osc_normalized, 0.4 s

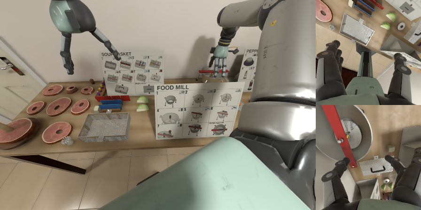R 521 -646 186, -6 5 -100, -87 49 7, 88, tips 0 -57 145, 23 102 129, 0 49 147, -23 102 129. L 520 -1 395, 0 0 -100, 0 -100 0, 126, tips 0 76 145, 23 -74 147, 0 -74 147, -23 -74 147. Base. Camera 124 -38 569, 57 -29 -77, -45 -89 0

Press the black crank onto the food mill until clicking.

[-0.472, -0.165, -0.034, -0.010, -0.012, 0.022, 0.07, 0.000, 0.062, 0.002, 0.000, 0.000, 0.000, 0.000, -0.090, 0.000, 0.000, 0.000, 0.000, 0.000, 0.000, 0.000, 0.000, 0.000, 0.000, -1.00, 0.000, 0.000, 0.000, 0.000, 0.000, 0.000, 0.000, 0.000, 0.000, 0.000, 0.000, 0.000, 0.000, 0.000, 0.000]
